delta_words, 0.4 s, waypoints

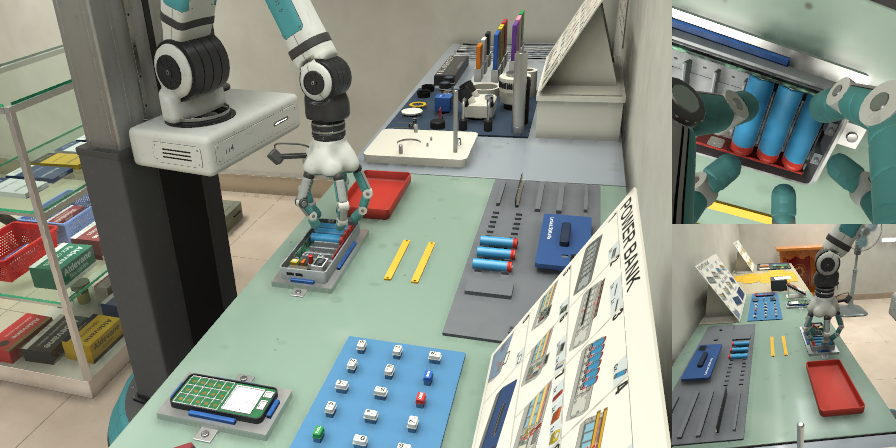R -42 526 1118, -2 100 -5, 82 5 58, 62, tips 0 -39 147, 37 -12 146, 22 32 147, -23 31 146, -37 -12 146. Base. Camera 1343, -3 44 90, 100 7 0

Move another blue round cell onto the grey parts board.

R left 1 down 14 away 2 open 1t500501500i500500500m500499500r500500500l500500500 B500500500
